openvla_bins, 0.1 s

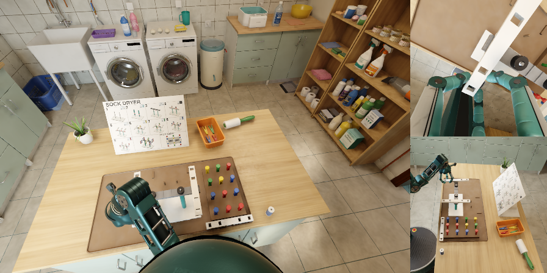R -239 285 662, 5 55 84, 98 -19 7, 33, tips 0 -26 153, 21 12 151, -21 12 151. Base. Head 5 49. Camera 1735, 0 -66 -75

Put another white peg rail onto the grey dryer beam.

128 128 127 121 129 129 31 128 128 128 128 128 128 128 128 128 128 128 128 128 128
